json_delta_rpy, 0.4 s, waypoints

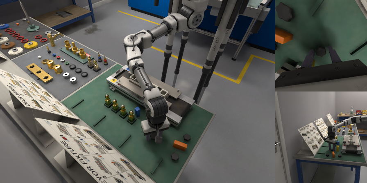R 786 156 19, 0 0 -100, 81 -58 0, 47. Base. Camera 1120 324 715, -54 -42 -73, -61 79 0

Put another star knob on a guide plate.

{"arm": {"position": {"x": -0.1, "y": -0.1, "z": 0.0}, "rotation": {"roll": 0.0, "pitch": -0.1, "yaw": 0.0}, "grip": 0.37}, "base": {"forward": -0.1, "left": -0.1, "turn_left": 0.0}}
